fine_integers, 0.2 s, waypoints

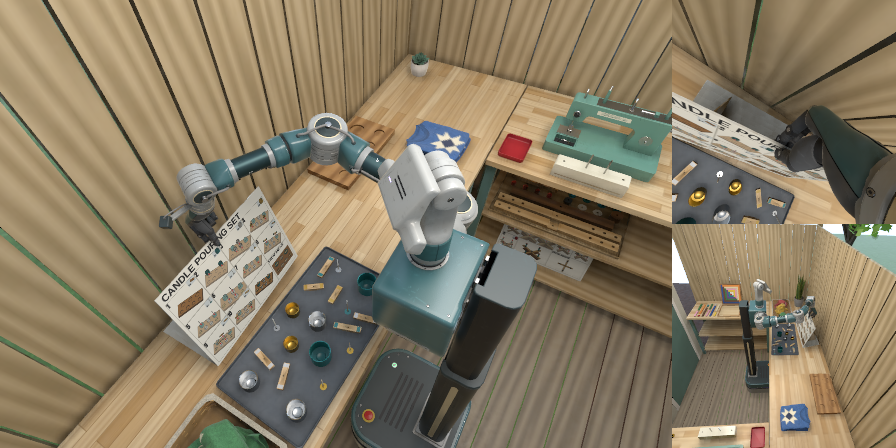R 590 101 306, -37 2 -93, 93 -6 -38, 0, tips 15 39 124, 25 49 125, 3 52 125, -10 43 56, -22 42 51. Base. Camera -61 449 1187, 36 -49 -79, -86 -51 -6
58997,10051,30573,-20671,-19447,3807,0,1459,3862,12417,2490,4903,12533,336,5201,12495,-988,4268,5602,-2184,4193,5069,0,0,0

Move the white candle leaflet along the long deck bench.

58988,9980,30630,-20668,-19421,3804,0,1950,7328,10599,1783,3153,11695,487,3986,11840,-1008,4247,5586,-2107,4113,5113,1,12,1
